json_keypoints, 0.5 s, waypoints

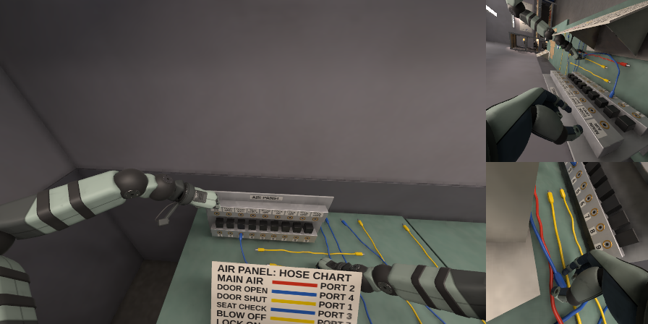R 443 -286 837, -5 -11 -99, 83 55 -10, 15, tips 13 19 105, 13 59 105, 6 36 62, -9 34 55. L 506 161 1134, 50 0 -86, -1 100 0, 16, tips 12 -19 104, 13 -60 106, 5 -36 62, -9 -34 55. Base. Camera 142 9 1593, 81 9 -58, 11 -99 0
{"right": {"points": [448.8, -272.3, 956.0, 428.3, -295.7, 838.7, 457.5, -276.3, 835.1], "thumb": [12.5, 19.5, 104.6], "index": [13.0, 58.6, 105.3], "middle": [5.5, 36.2, 62.3], "ring": [-8.6, 34.0, 55.2]}, "left": {"points": [445.7, 160.9, 1237.4, 505.8, 179.2, 1133.6, 506.0, 142.9, 1133.7], "thumb": [12.0, -19.3, 104.2], "index": [12.9, -60.0, 105.6], "middle": [5.3, -36.4, 62.4], "ring": [-8.8, -33.7, 55.0]}, "base": [0.0, 0.0, 0.000]}

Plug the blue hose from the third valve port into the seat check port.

{"right": {"points": [448.7, -272.6, 955.8, 432.6, -293.1, 838.0, 453.1, -279.5, 835.4], "thumb": [12.4, 27.6, 104.7], "index": [13.0, 51.1, 105.4], "middle": [5.5, 36.0, 62.2], "ring": [-8.6, 34.0, 55.3]}, "left": {"points": [445.9, 160.9, 1237.3, 506.0, 179.2, 1133.5, 506.3, 143.0, 1133.6], "thumb": [12.2, -20.0, 104.3], "index": [12.8, -59.6, 105.5], "middle": [5.2, -36.6, 62.3], "ring": [-8.8, -33.6, 54.6]}}
